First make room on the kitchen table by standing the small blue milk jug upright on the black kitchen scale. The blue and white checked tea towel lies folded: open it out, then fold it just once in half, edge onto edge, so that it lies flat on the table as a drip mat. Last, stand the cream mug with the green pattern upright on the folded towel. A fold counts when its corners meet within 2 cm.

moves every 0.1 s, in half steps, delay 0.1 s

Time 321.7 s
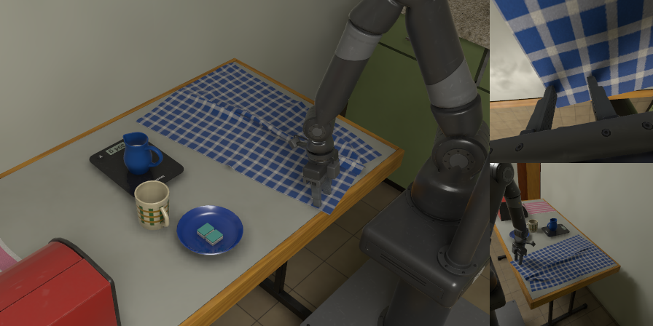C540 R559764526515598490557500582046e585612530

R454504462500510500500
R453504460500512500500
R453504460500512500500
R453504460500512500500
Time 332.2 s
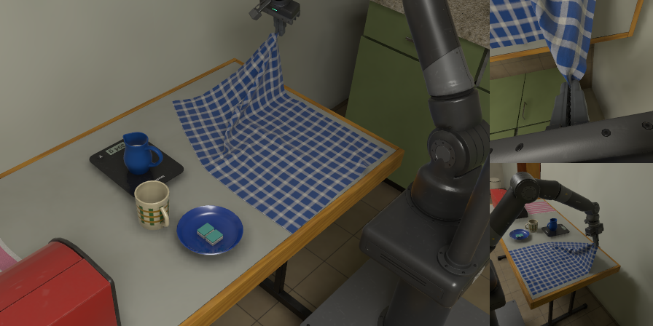C540 R540709647510595530421489561003e600617562

R582472416488516511500
R582490416488516511500
R583510418488516511500
R581530420488516511500
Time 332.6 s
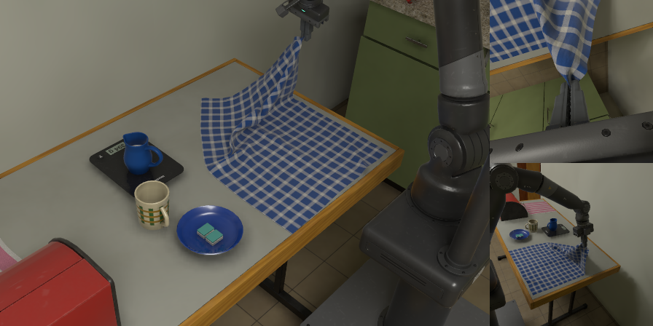C540 R557706630505597522429487570003e613607547

R578548423488514509500
R571564429490514509500
R566574434492514508500
R563580437491512506500
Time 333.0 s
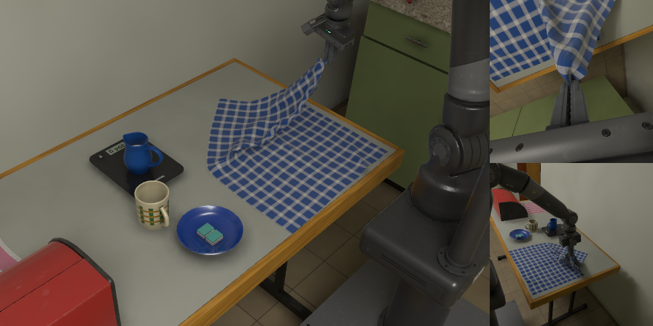C540 R572719615500599515438488577003e620603539

R561582440489512507500
R558582441489512507500
R558578443491512506500
R555574446493510506500
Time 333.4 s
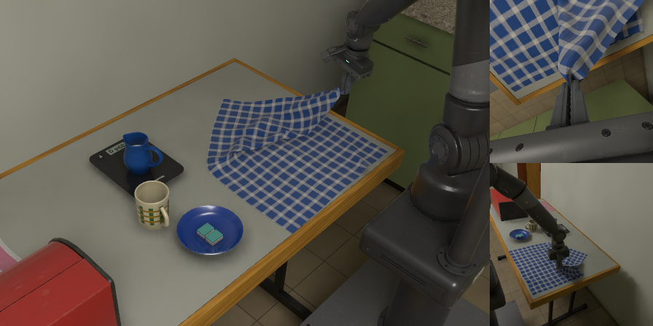C540 R585736603496600509445491583003e622603540

R552568450493510506500
R541556459493508504500
R529540468494506501500
R517520484
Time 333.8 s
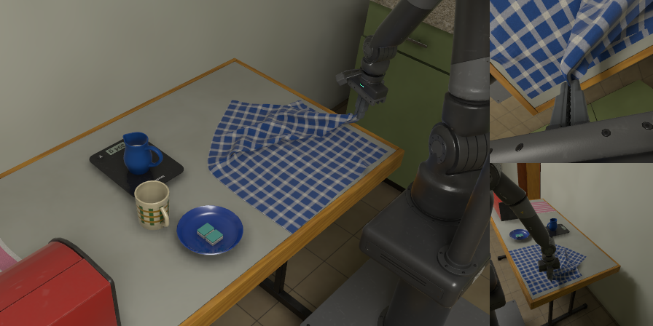C540 R594748594494600504450493586003e623605544

R507506494
hold
hold
R511516493495502505500
R522532488492504510500
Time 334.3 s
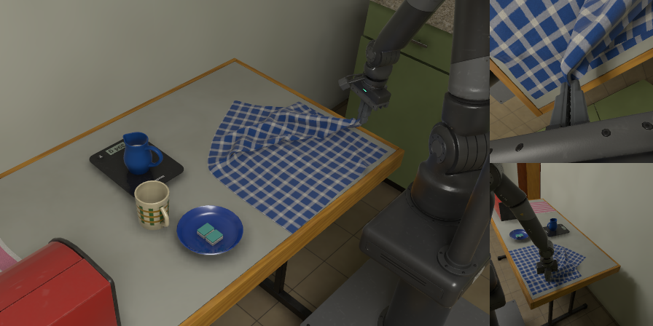C540 R595749594494600504450493587003e623605546

R531542484489506513500
R533544482489506513500
R531542484488506511500
R527536485490506509500
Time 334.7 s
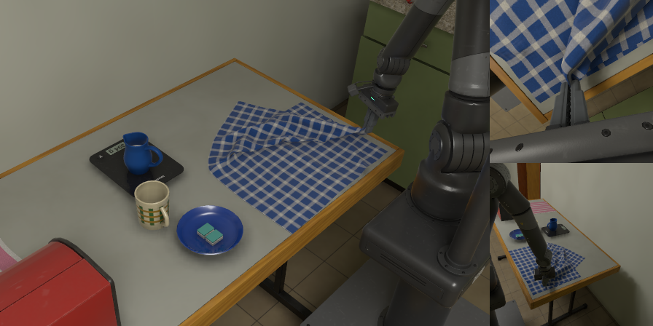C540 R601758590485599496454496589003e630609557

R517520492493504506500
R505508497
R500500500
hold
